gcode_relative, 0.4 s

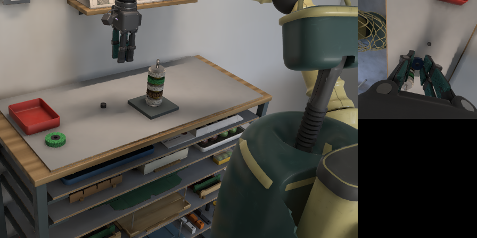R 663 194 224, 0 0 -100, 99 11 0, 24. Camera -475 658 756, 73 -45 -52, -46 -88 12

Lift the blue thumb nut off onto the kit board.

G91 G1 X-1.8 Y13.5 Z-8.3 A-0.1 B0.0 C-15.4 S0.1
